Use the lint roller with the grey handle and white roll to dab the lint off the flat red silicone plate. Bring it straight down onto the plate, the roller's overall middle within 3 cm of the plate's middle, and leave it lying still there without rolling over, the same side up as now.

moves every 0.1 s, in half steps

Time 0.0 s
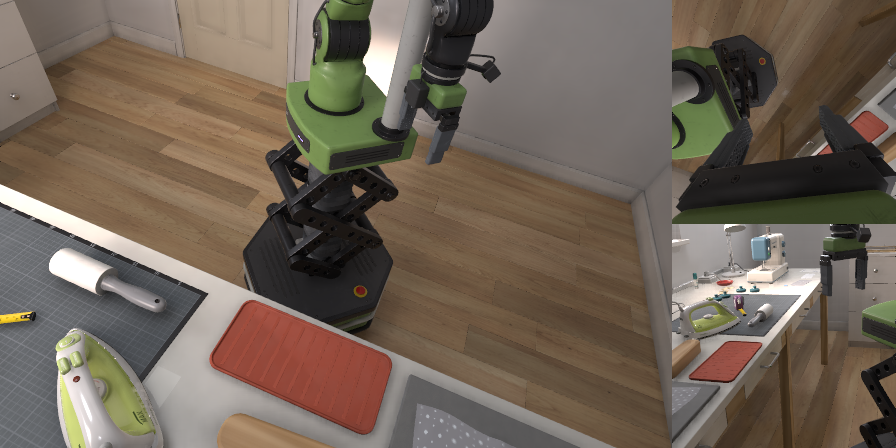C548 R549610401497600501540502409094e522517452

R499498502
R486500498498502499500
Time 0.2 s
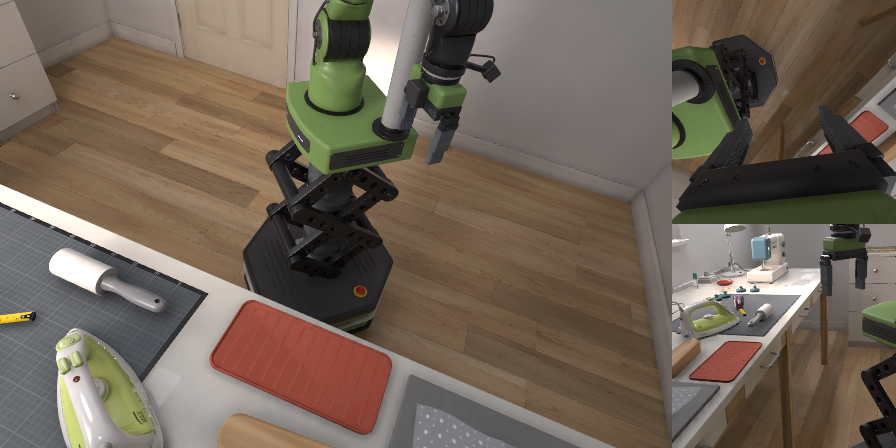C548 R549610401497600501540502409094e522517452

R466502489498506499468
R441502480496510499500
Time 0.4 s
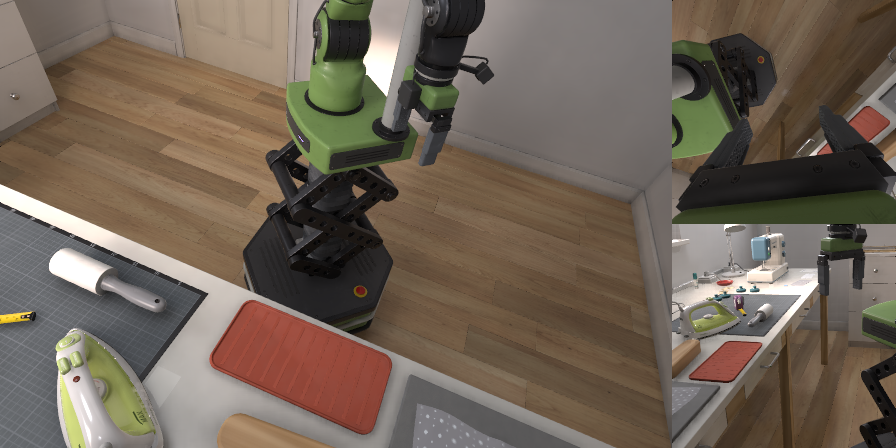C548 R544610399497600500538501407087e521517452

R419500471494512498500
R404504464494516498500
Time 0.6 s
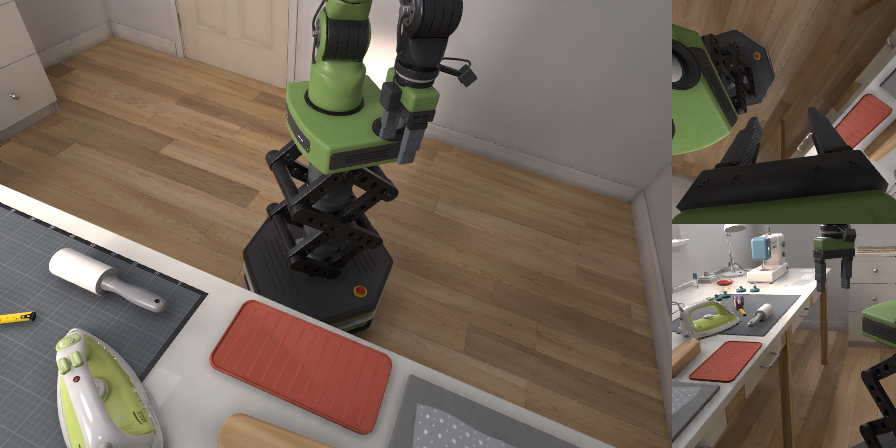C548 R536611395498600498533499406062e519517452

R399508462494518498500
R397512461492518500500
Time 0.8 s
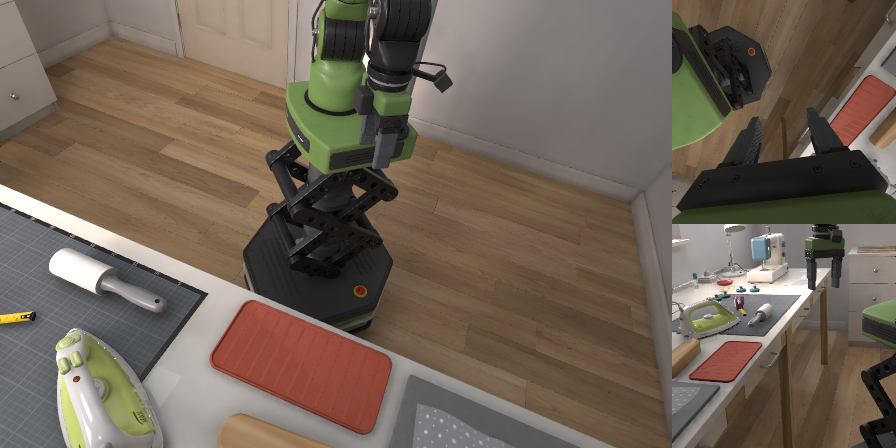C548 R525612391499600496527497404062e516517451

R394512463492518500500
R396514465492518500500
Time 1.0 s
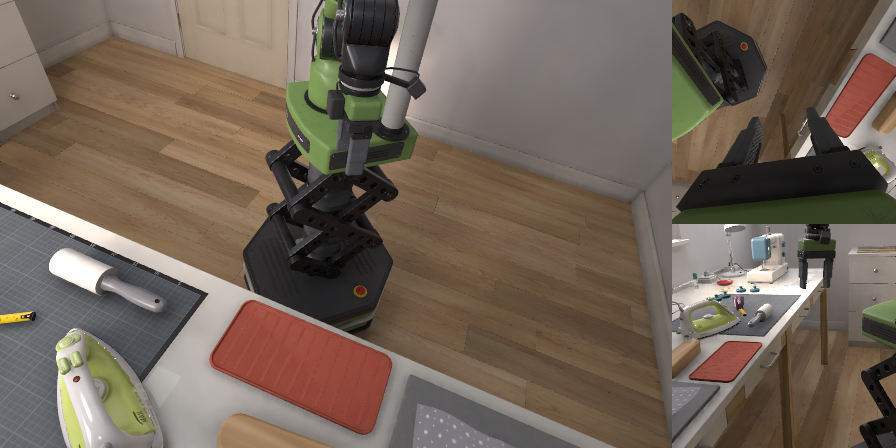C548 R514613387499600494521494402062e513518449

R396516465492516500500
R398516464494516500500
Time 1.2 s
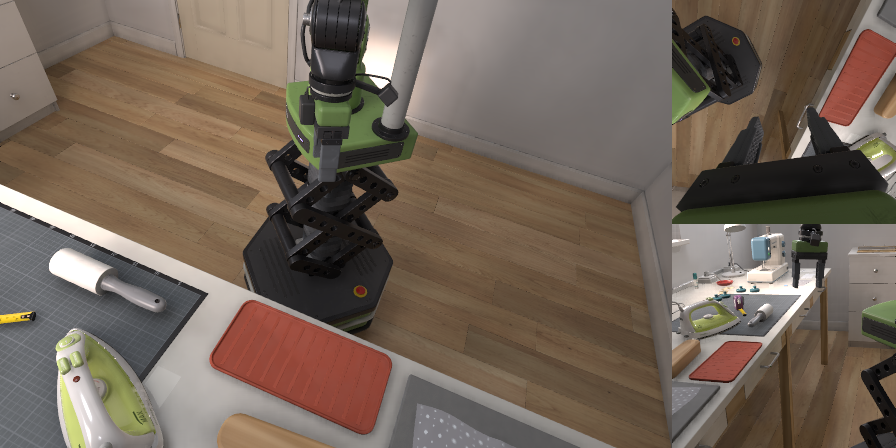C548 R503615383499600491516492402062e510519446

R394516463493518502500
R394518463491518501500
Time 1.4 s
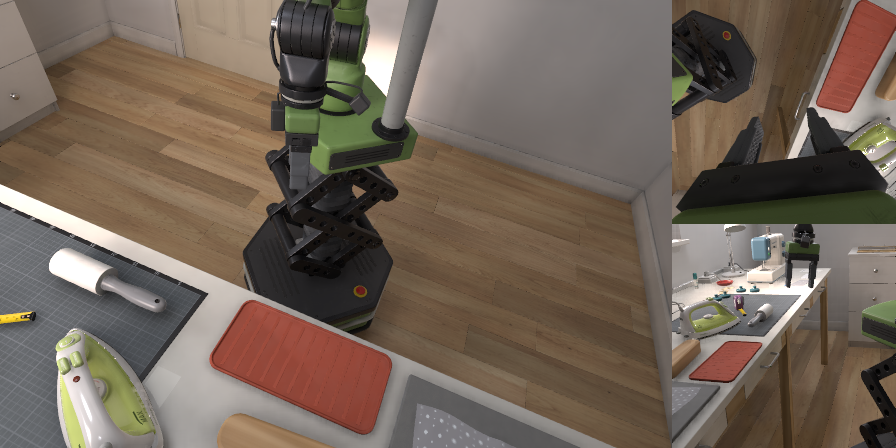C548 R492617379498599489509490401062e506521442

R398520464491518501500
R398522464491518501500
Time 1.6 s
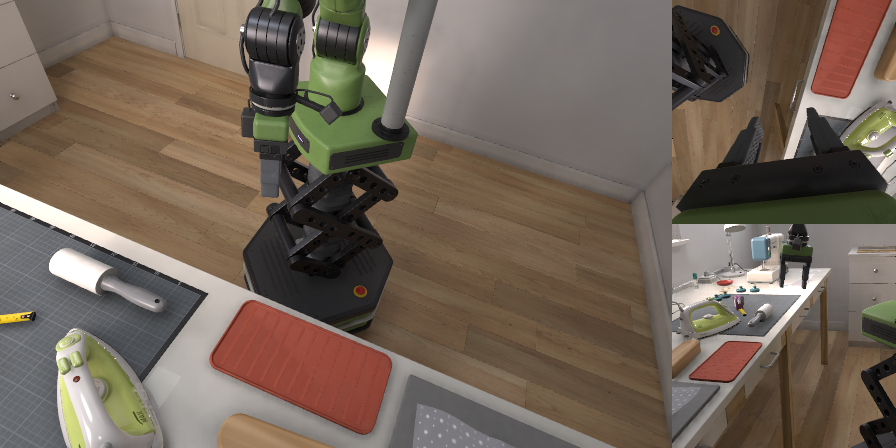C548 R482620375497599487503487401062e502524438

R399526462491518501500
R396530463491518501500e453542456
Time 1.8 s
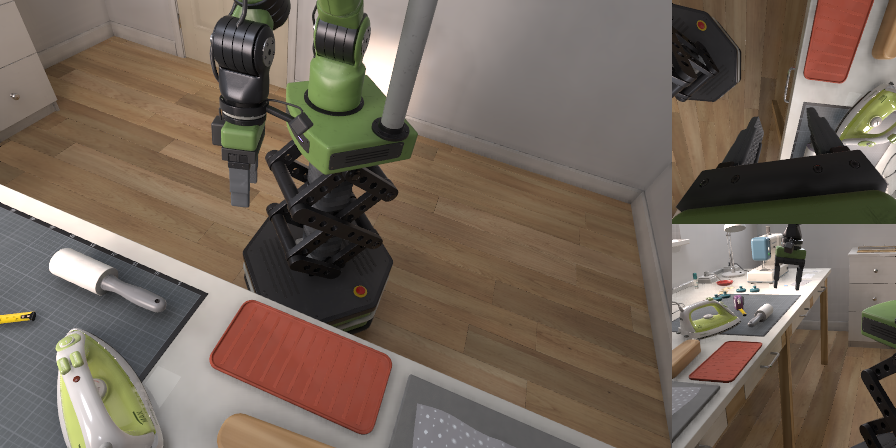C548 R471623371496599484496484401062e497527434

R396532463491516501500
R396532465493516502500
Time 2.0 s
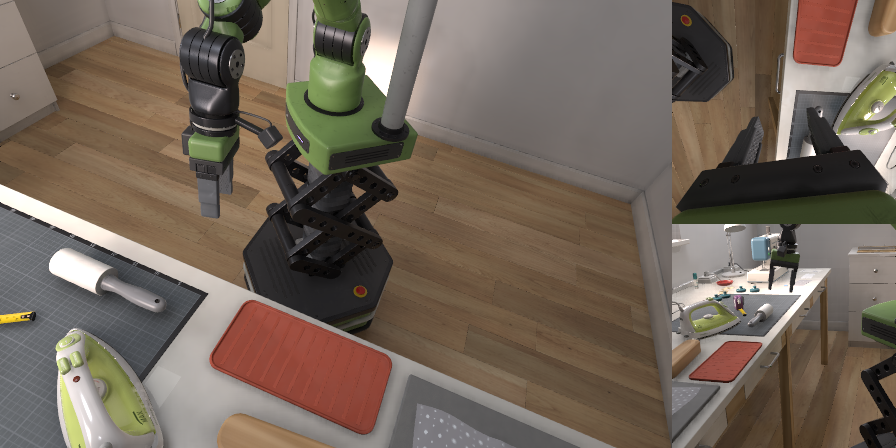C548 R460626367494598482491482402062e492532429

R398534466493518502500
R403534463491518501500
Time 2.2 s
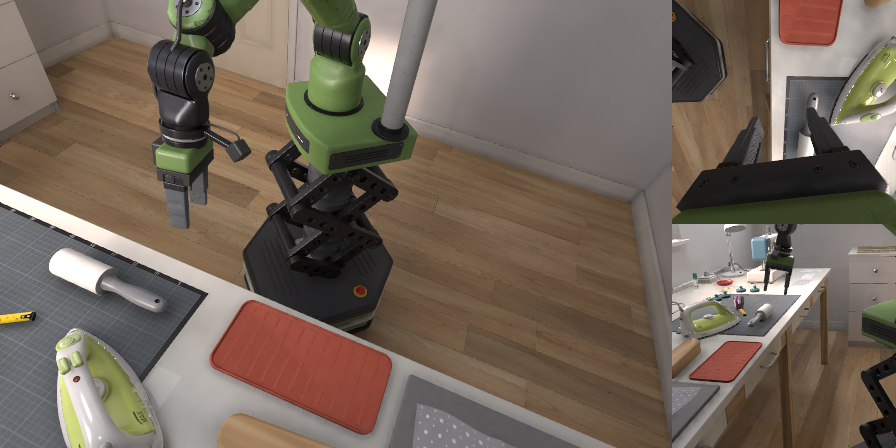C548 R449630363493598481485480403062e485538426

R407536463491518503500
R407540463491518503500
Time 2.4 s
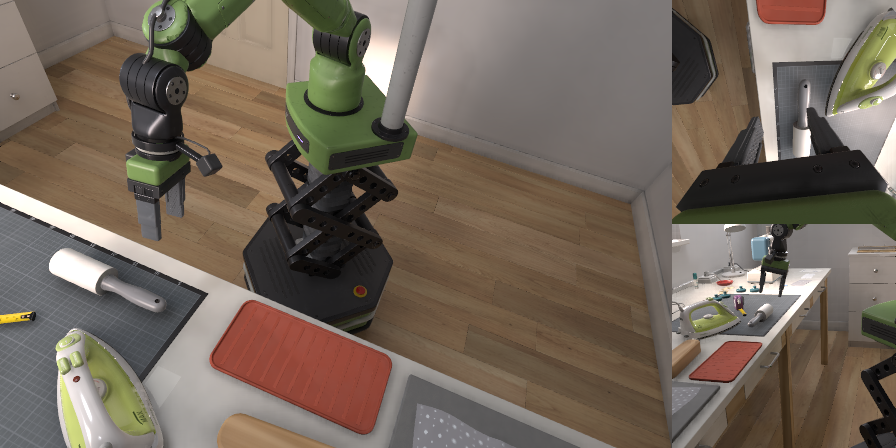C548 R439634359491597479479477405062e479544423

R406548464492518504500
R413552469492516504500
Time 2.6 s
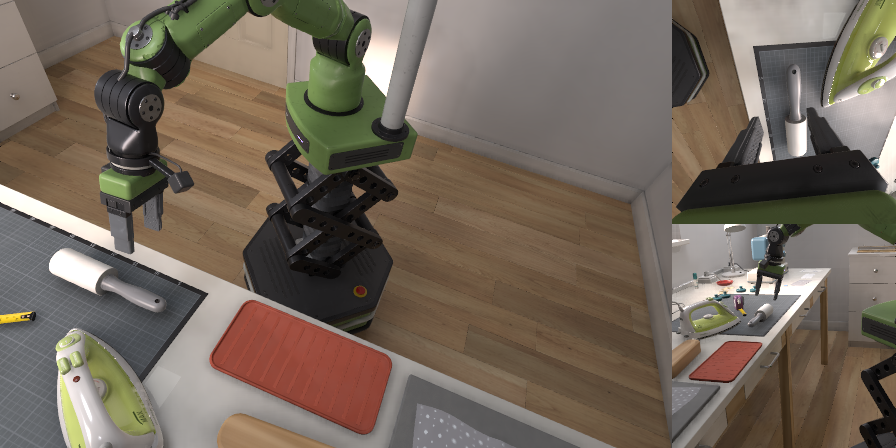C548 R429640356488597478473475407062e473553420

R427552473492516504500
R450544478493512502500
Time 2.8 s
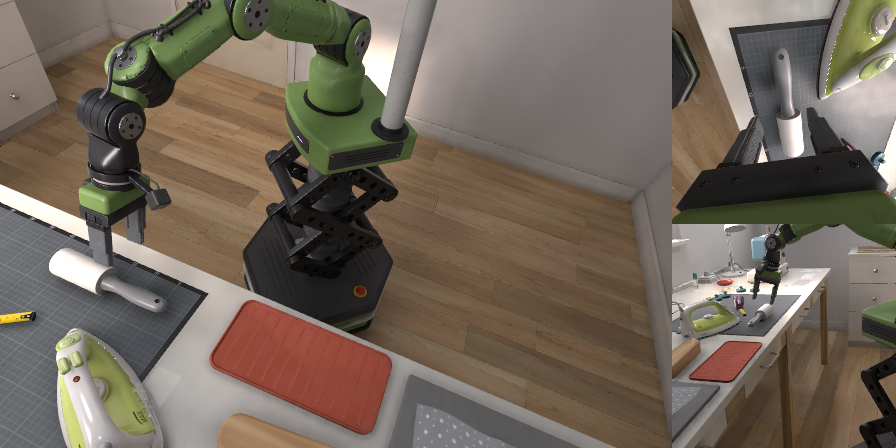C548 R422645353486596476468473409062e468562418

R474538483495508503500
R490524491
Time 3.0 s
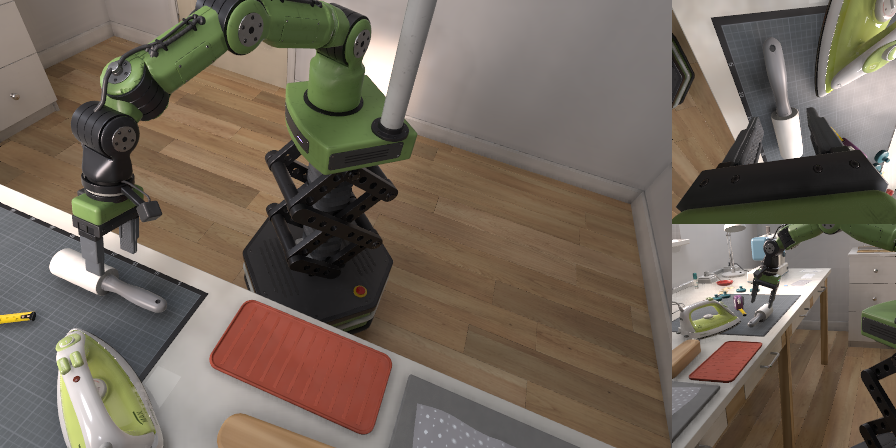C548 R419649351485596475466472410062e466567417

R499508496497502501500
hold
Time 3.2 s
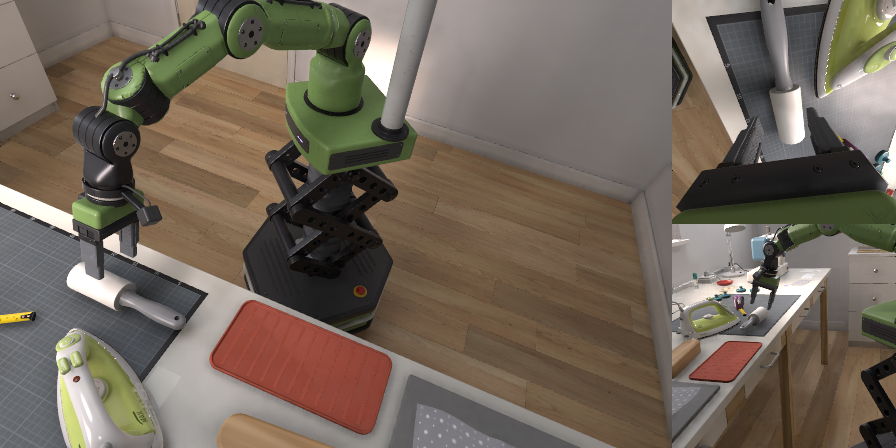C548 R419650351485596475466471410062e466569417

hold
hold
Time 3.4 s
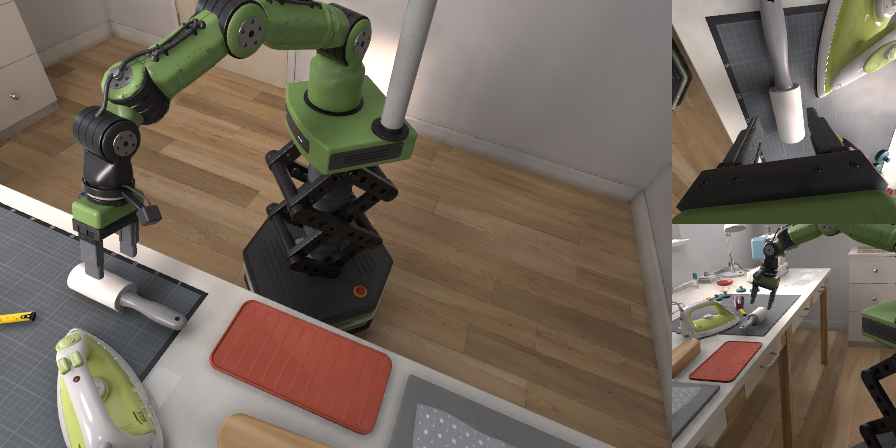C548 R419650351485596475466471411062e466569417

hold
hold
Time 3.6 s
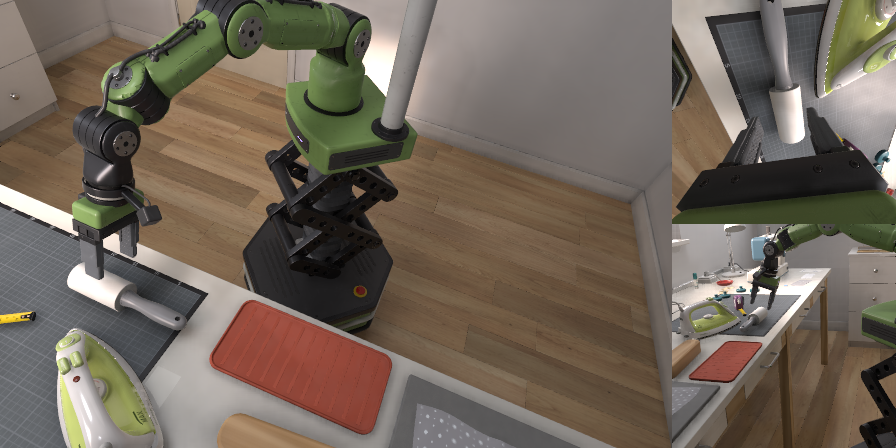C548 R419650351485596475466471411062e466569417

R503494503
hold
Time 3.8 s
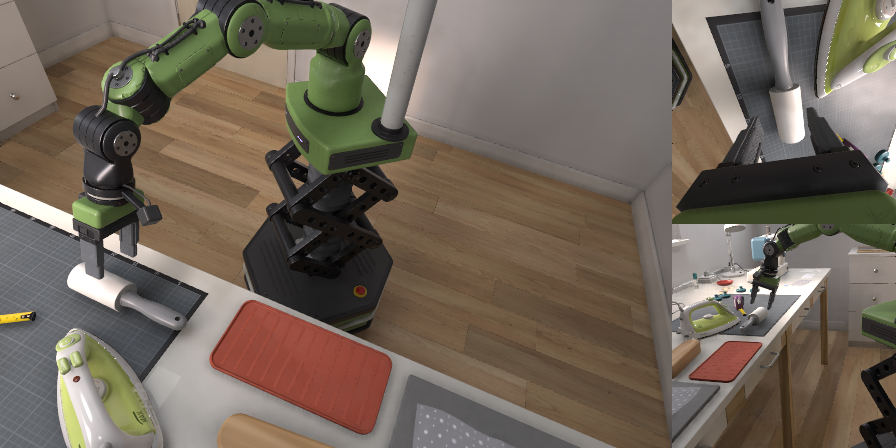C548 R420650351485596475466471411062e466568417

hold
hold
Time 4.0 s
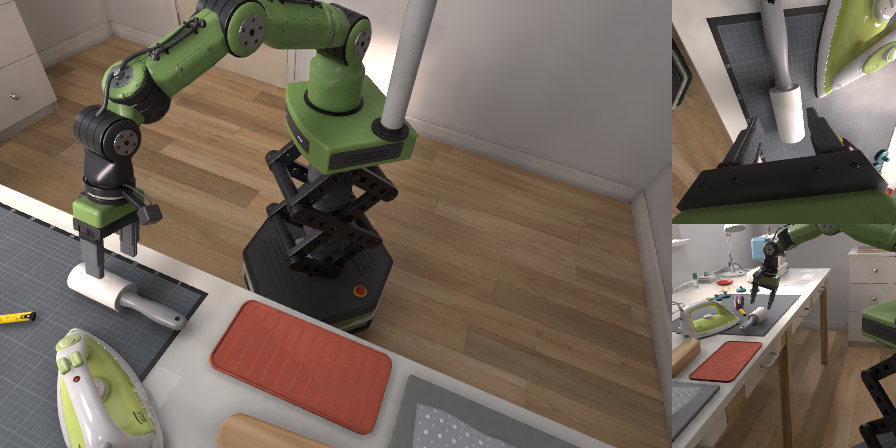C548 R420649351485596475466471411062e466568417

R519500493500502500480
R537506482499502497500
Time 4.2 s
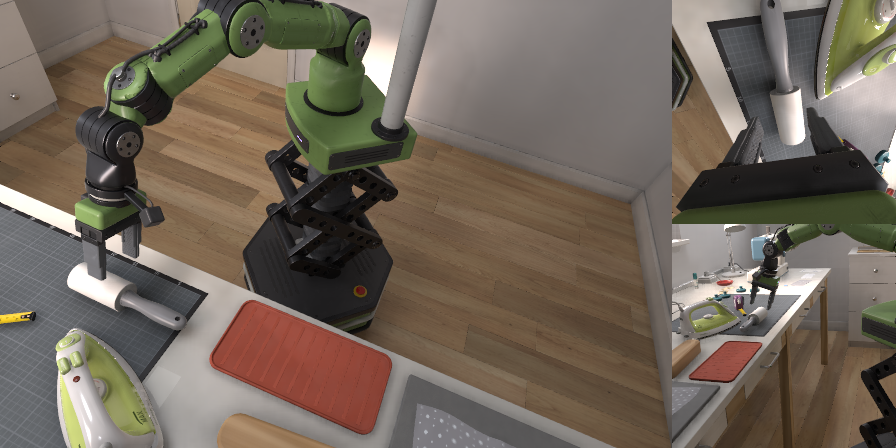C548 R422650350485596475465471411062e466568416

R554520467
R557536459499500497500
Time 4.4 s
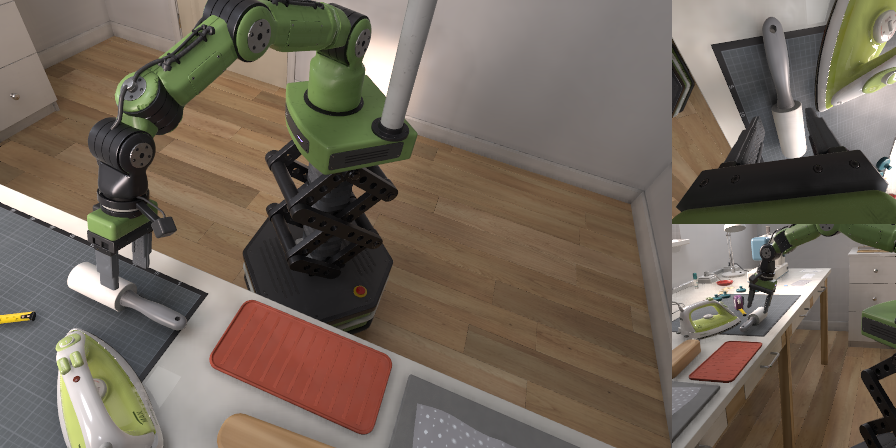C548 R427653346486596474465471411051e469569414

R539550462499502497500
R517554472
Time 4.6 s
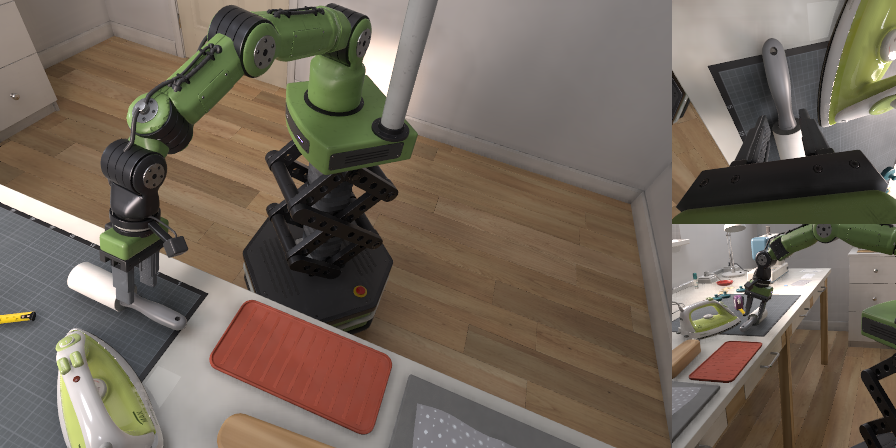C548 R431658342487596474464471411042e471574411

R501548484
R497534491
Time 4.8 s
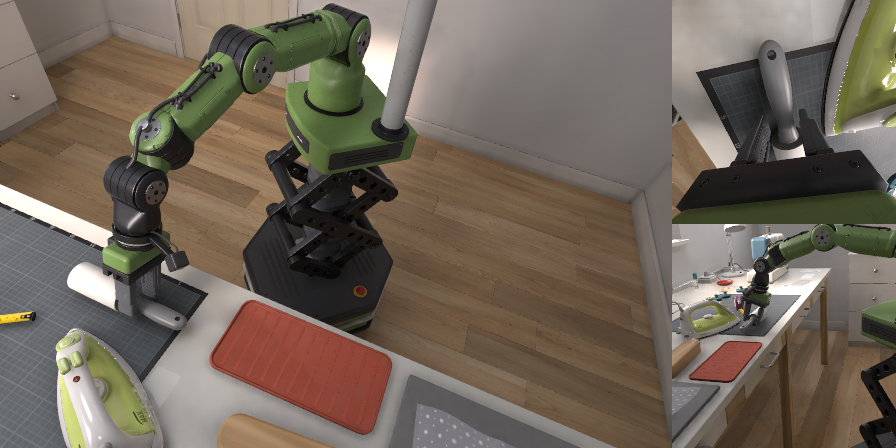C548 R431663340487596474464471411042e470580410

R497516497
R500502500
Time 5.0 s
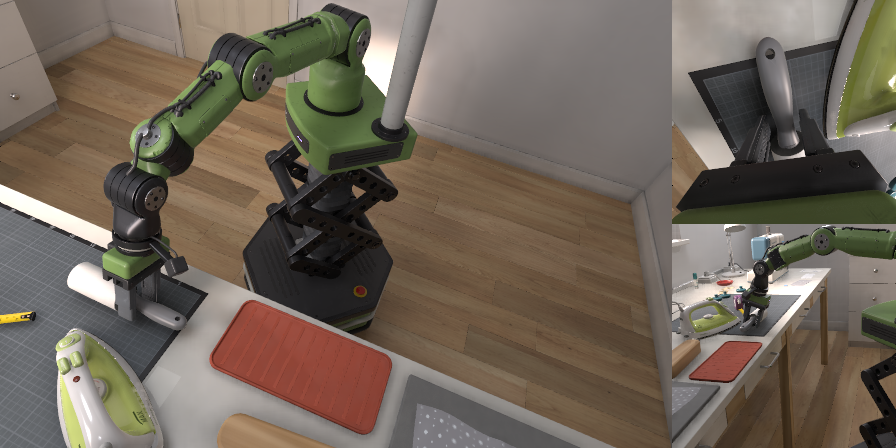C548 R430665340487596474464471411042e470583410

hold
hold
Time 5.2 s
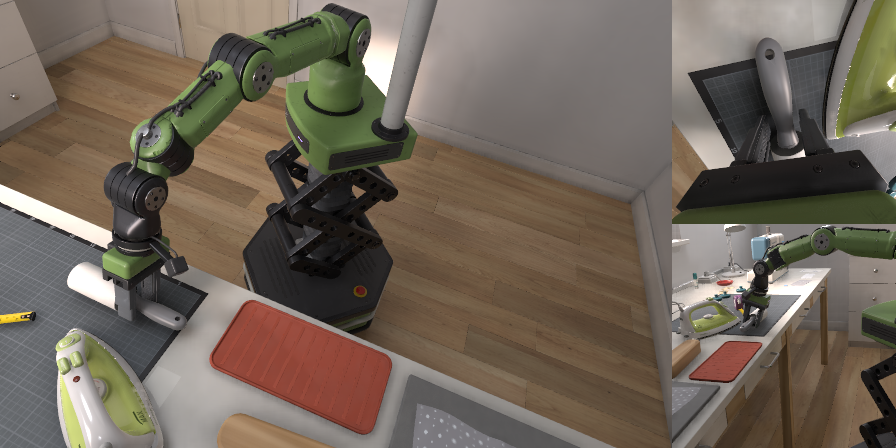C548 R430665340487596474464471411042e470583409

R501498503500500500460
R501496503500500500460
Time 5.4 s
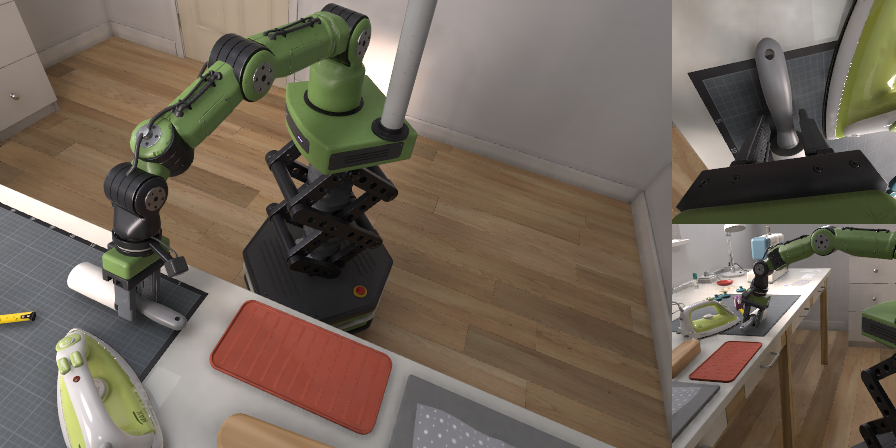C548 R430665340487596474464471411042e470584409

R501496503500500500460
hold
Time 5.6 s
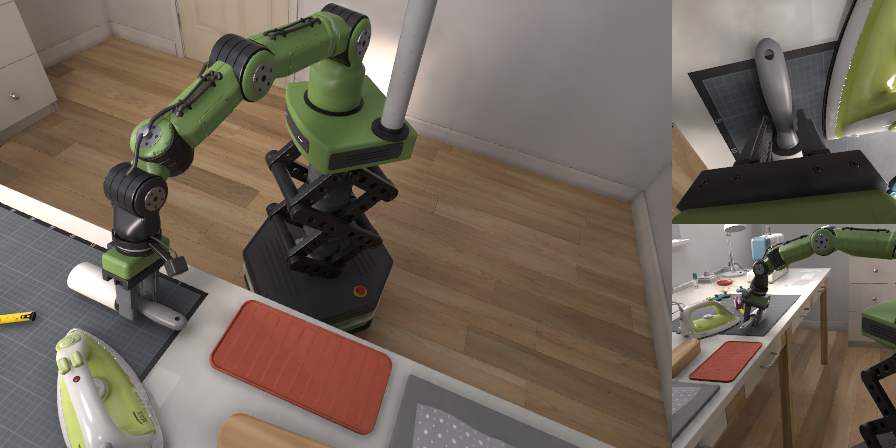C548 R430665339487596474464471411030e470584409

R501498504500500500463
hold
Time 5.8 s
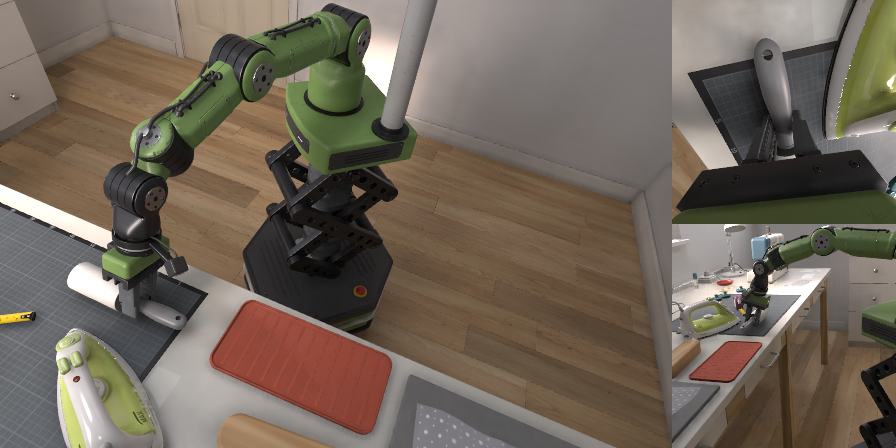C548 R430665340487596474464471411025e470584409

R501496504
R503482505
